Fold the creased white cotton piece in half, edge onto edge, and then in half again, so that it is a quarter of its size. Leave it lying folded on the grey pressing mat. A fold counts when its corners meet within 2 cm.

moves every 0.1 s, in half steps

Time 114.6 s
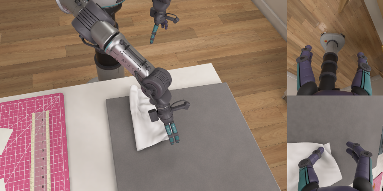C555 R526655327530587460516454413043t500473596i508527597m492526597e473599378 L520651431500600500448500415083t500550596i508451597m492451597e541592479

R505512497
R502508499
R499506498
R501504493
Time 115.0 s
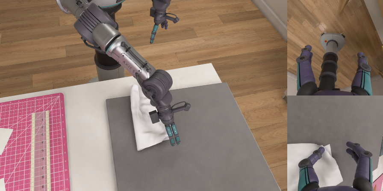C555 R526656327530587460516454412041t500474596i508527597m492526597e474601378 L520651431500600500448500415083t500550596i508451597m492451597e541592479

R501504488
R501504488
R501504488
R500504487t500498501
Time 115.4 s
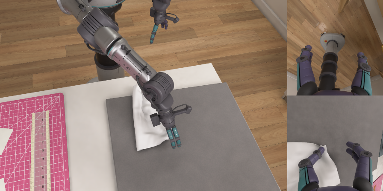C555 R527656324530587461516455412042t500474596i508527597m492526597e475604378 L520651431500600500448500415083t500550596i508451597m492451597e541592479

R500504487
R501506488
R500506491
R499506494
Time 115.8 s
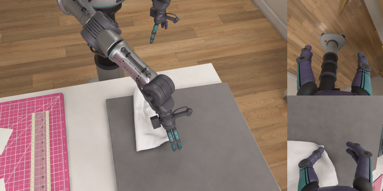C555 R527656323530587461516455412043t500473596i508527597m492526597e477608379 L520651431500600500448500415083t500550596i508451597m492451597e541592479

hold
hold
R499502498
R498498501
R500494500
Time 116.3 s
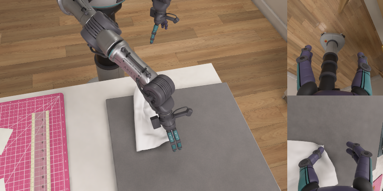C555 R527656323530587461516455412043t500473596i508527597m492526597e476607379 L520651431500600500448500415083t500550596i508451597m492451597e542592479

R500490500
R499484503501500502500t500501500
R497480504504502503500
R498478510504502505500
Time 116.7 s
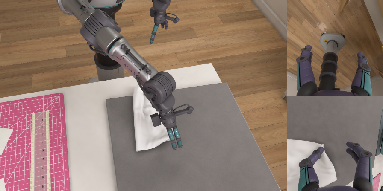C555 R526653323529588461516456412043t500472596i508527597m492526597e476605379 L520651431500600500448500415083t500550596i508451597m492451597e541592479

R495476518503502505500
R494474529503502505500
R492476535505502506500
R494486525
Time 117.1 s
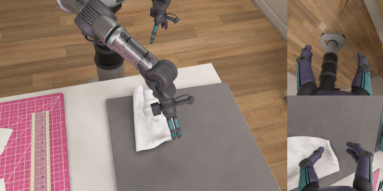C555 R525648329524590464517459410042t500473596i508527597m492526597e474597379 L520651431500600500448500415083t500550596i508451597m492451597e542592479

hold
hold
hold
R494494529502500504500t500503500i500497500m500497500e483476501
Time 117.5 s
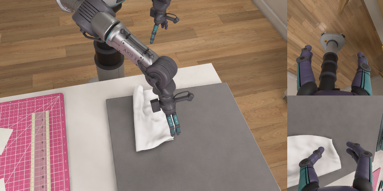C555 R525647331523590464517460410042t500473596i508526597m492526597e473595380 L520651431500600500448500415083t500550596i508451597m492451597e541592479

R488488559505502506500t500505500i500495500m500495500
R485488571506502508500t500503500i500498500m500498500
R482492575506502508500t500512497i500491499m500491499
R481496577506504508500t500502500i500499500m500499500
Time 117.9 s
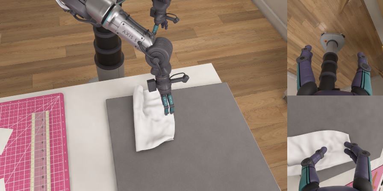C555 R521645347517593468518465408028t500481595i508520596m492520596e468584382 L520651431500600500448500415083t500550596i508451597m492451597e541592479

R481500577506504508500t500508498i500494499m500494499
R481504573506502508500t500496501i500501501m500501501
R484508565506502508500i500501500m500501500
R488514554506502508500e503488512
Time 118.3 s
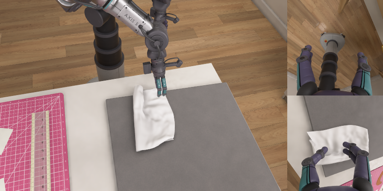C555 R517646362511595471518470406030t500479596i508520597m492520597e468576388 L520651431500600500448500415083t500550596i508451597m492451597e541592479

R490518544505502506500
R494520534505502506500i500501500m500501500
R498520523505502506500
R498522514504502505500
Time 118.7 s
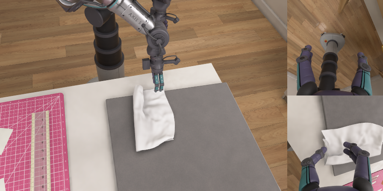C555 R516651369506597475518474405031t500478596i508521597m492521597e470576390 L520651431500600500448500415083t500550596i508451597m492451597e541592479

R499520507504502503500
R500510504
R501502502
hold
hold
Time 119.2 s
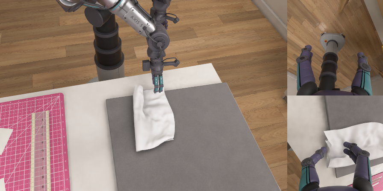C555 R516653369505597476517475405032t500478596i508521597m492521597e471577389 L520651431500600500448500415083t500550596i508451597m492451597e541592479

R504504503501500502500t500502500i500499500m500499500
R505508506503500501500t500504499i500497500m500497500
R505510506504500500500t500513496i500491498m500491498
R505514506504500500500t500501500i500499500m500499500
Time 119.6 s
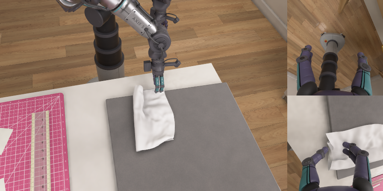C555 R517655370504597478517477404024t500483595i508518596m492518596e473578389 L520651431500600500448500415083t500550596i508451597m492451597e541592479

R505516506504500500500
R503516505505500502500i500503501
R501512502
R500512500503500501500
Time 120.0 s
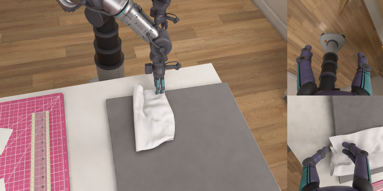C555 R517658371503598481517481403026t500481596i508519597m492519596e474581388 L520651431500600500448500415083t500550596i508451597m492451597e541592479

R500510500
R498508501
R496504500
R493502499497500499500
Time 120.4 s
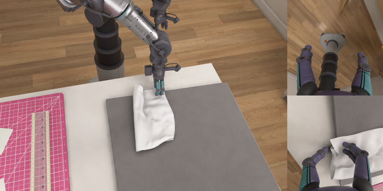C555 R517660371503598481517481403027t500481596i508519597m492519596e475581388 L520651431500600500448500415083t500550596i508451597m492451597e541592479

R488504499
R484504499496500500500
R483504497496500500500m500499501
R485504496496500500500
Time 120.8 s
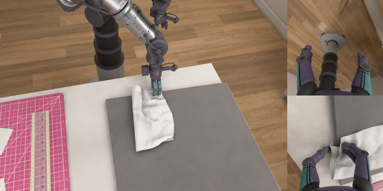C555 R515660371504597478518478404027t500481596i508519596m492520596e474580389 L520651431500600500448500415083t500550596i508451597m492451597e541592479

R486504498496500500500
R488504499496500500500
hold
Rm500498500
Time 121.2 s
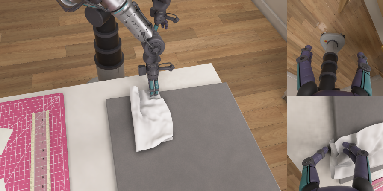C555 R513660371505597475518474405027t500481596i508519597m492520597e474578390 L520651431500600500448500415083t500550596i508451597m492451597e541592479

hold
hold
R497502495
R498502490i500499501
R499502489503500501500
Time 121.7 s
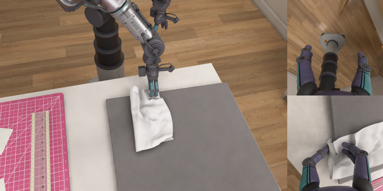C555 R513660369504597475518475405025t500481596i508518597m492517596e474578390 L520651431500600500448500415083t500550596i508451597m492451597e541592479

R499502489508500503500
R499500489517500503500
R500500487523500502500i500504501m500501501
R501500488524500504500m500502501
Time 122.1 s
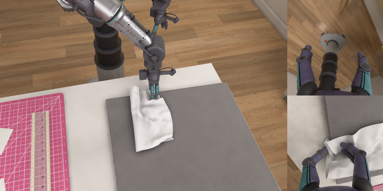C555 R513659367503599488518487402023t500481596i508515596m492516596e470582385 L520651431500600500448500415083t500550596i508451597m492451597e541592479

R501500493520500506500i500506501
R502500495515500504500i500506501m500504501
R502502495512500501500i500506501m500505501
Ri500505501m500506501
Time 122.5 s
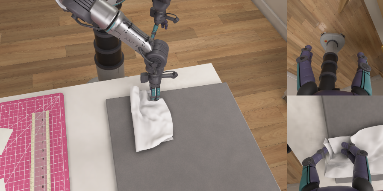C555 R514659367500600498518498402024t500481596i508517596m492516596e469586382 L520651431500600500448500415083t500550596i508451597m492451597e541592479

Ri500506501
Rm500507501
hold
Rt500502500i500501501m500501501
Rt500505500i500496501m500496501
R499502498
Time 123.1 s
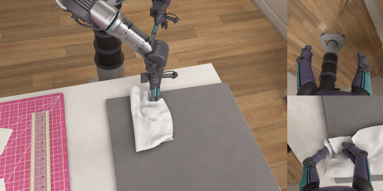C555 R514659367500600498518498402023t500483596i508517597m492517597e469586381 L520651431500600500448500415083t500550596i508451597m492451597e541592479

R499504498t500505500i500495500m500495500
R499504498t500505500i500494500m500495500
Rt500505500m500494500
Rt500505500i500495500
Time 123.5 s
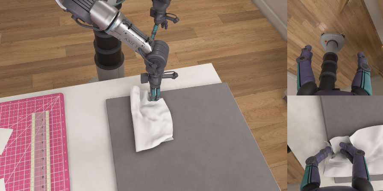C555 R514659366500600498518498402015t500487597i508513597m492513597e469586381 L520651431500600500448500415083t500550596i508451597m492451597e541592479

Rt500506500i500494500m500494500
Rt500502499i500494500m500494500
Ri500494500m500494500
R499504498i500494500m500494500
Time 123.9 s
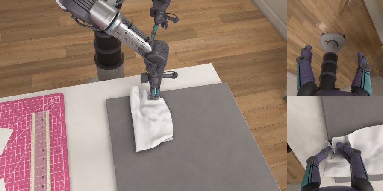C555 R514659366500600498518498402009t500487597i508507597m492508597e469586381 L520651431500600500448500415083t500550596i508451597m492451597e541592479

Ri500494500m500494500
Ri500494500m500494500
Rt500501500i500494500m500494500
Ri500494499m500494499
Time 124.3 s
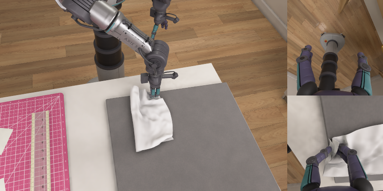C555 R514659366500600498518498402003t500488596i508502598m492502598e469586381 L520651431500600500448500415083t500550596i508451597m492451597e541592479

Rt500508497i500493496m500494496
Rt500516493i500488493m500488493
Rt500521488i500485490m500484490
hold
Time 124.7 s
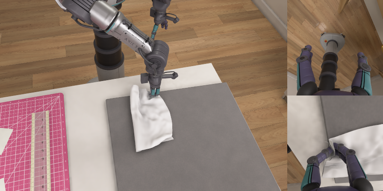C555 R514659366500600498518498402000t500491595i508499596m492500596e469586381 L520651431500600500448500415083t500550596i508451597m492451597e541592479

Rt500519489m500485491
hold
R500500500
R500494496
R501488493
R500484491499500498500
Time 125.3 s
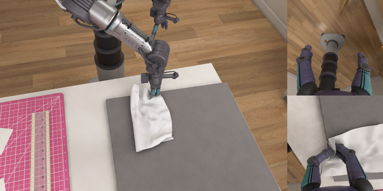C555 R514657365500600498518498402000t500491595i508499596m492499596e469586381 L520651431500600500448500415083t500550596i508451597m492451597e541592479

R501482488
R502480486497500499500e489500496
R502478481496500497500
R501476479496500497500
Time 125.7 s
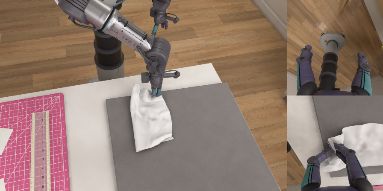C555 R514653361502600496518496402000t500491595i508499596m492499596e467586381 L520651431500600500448500415083t500550596i508451597m492451597e541592479

R501474478496500497500
R501476478496500497500
R502478477498500496500
R503480479498500496500
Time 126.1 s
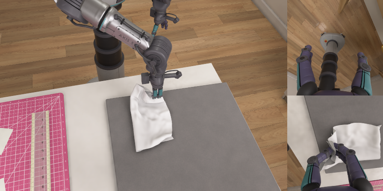C555 R515648356505600494518494402000t500491595i508499596m492499596e466585380 L520651431500600500448500415083t500550596i508451597m492451597e541592479

R501484479496500497500
R503486479496500497500
R503488479498500496500
R503490479498500496500
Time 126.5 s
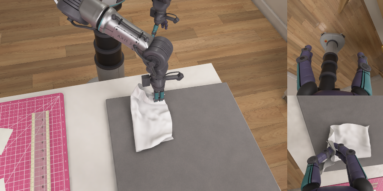C555 R516645351507599492518491402000t500491595i508499596m492499596e466586380 L520651431500600500448500415083t500550596i508451597m492451597e541592479

R503492479496500497500
R505494482
R503496488497500499500
hold
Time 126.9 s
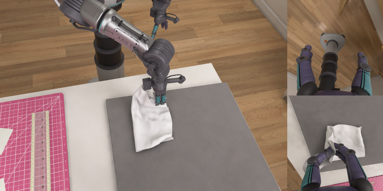C555 R516644348508599490518489402000t500491595i508499596m492499596e467587380 L520651431500600500448500415083t500550596i508451597m492451597e541592479

R499500498
hold
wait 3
R498498492499500498500
R497496484496500495500
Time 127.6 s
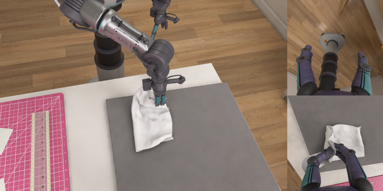C555 R516644347509599490518489402000t500491595i508499596m492499596e467588380 L520651431500600500448500415083t500550596i508451597m492451597e541592479

R497498479493498494500
R499498478493498494500
R500500476493500494500
R501502473493500494500
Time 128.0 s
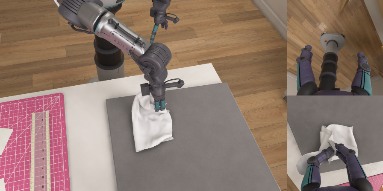C555 R516643342513598485518483403000t500491595i508499596m492499596e466589379 L520651431500600500448500415083t500550596i508451597m492451597e541592479

R503506472493500494500
R503510474493500494500
R504514476493498494500
R505518478495498494500
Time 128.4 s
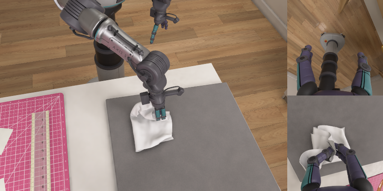C555 R517646336517596480518477404000t500491595i508499596m492499596e467592378 L520651431500600500448500415083t500550596i508451597m492451597e541592479

R509520481495498494500
R510522484495498494500
R509520487
R508520489498500496500
